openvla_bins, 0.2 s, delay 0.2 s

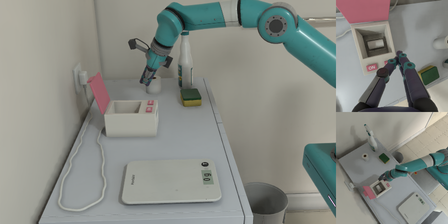R -70 -90 1123, -38 67 64, 21 -61 76, 0, tips 0 11 123, 10 16 132, -10 16 132. Camera 1320, -3 -91 -41

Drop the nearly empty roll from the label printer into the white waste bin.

128 128 128 128 128 128 18 128 121 129 128 128 128 128 128 128
